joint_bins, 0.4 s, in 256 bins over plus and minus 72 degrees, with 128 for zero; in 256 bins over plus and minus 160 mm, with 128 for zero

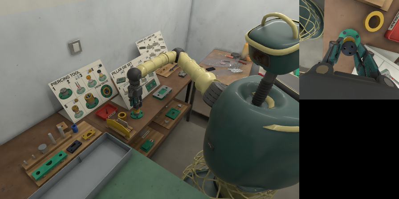R joints 116 89 71 130 95 95 1, 497 -452 99, 0 1 -100, 65 -76 -1, 42. Torso joints 531. Base. Camera 605 436 866, -17 -76 -63, -98 22 0

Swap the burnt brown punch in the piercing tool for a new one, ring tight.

128 128 127 128 127 127 128 82 128 128 128 128
